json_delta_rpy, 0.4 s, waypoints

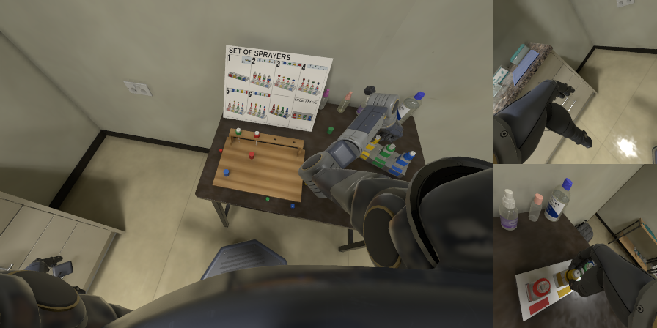R 438 -612 100, 1 0 -100, -8 -100 0, 17, tips 9 32 124, 24 62 125, 6 66 126, -10 43 56, -22 42 51. L 180 430 164, 0 0 -100, -77 -64 0, 96, tips 15 12 123, 21 -106 124, 4 -106 125, -13 -107 122, -28 -104 102. Base. Camera 95 -15 743, 46 -10 -88, -21 -98 0

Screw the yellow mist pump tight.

{"right": {"position": {"x": -0.1, "y": 0.2, "z": -0.5}, "rotation": {"roll": 0.1, "pitch": 0.0, "yaw": -0.1}, "grip": 0.36, "thumb": {"thumb_x": 3.5, "thumb_y": -9.9, "thumb_z": 0.9}, "index": {"index_x": 0.0, "index_y": 8.9, "index_z": -0.4}, "middle": {"middle_x": 0.0, "middle_y": 5.9, "middle_z": -0.6}, "ring": {"ring_x": 0.0, "ring_y": -1.0, "ring_z": 4.0}, "little": {"little_x": 1.0, "little_y": -2.0, "little_z": 5.0}}, "left": {"position": {"x": 0.0, "y": 0.1, "z": 0.0}}, "base": {"forward": 0.1, "left": -0.2, "turn_left": 0.0}}
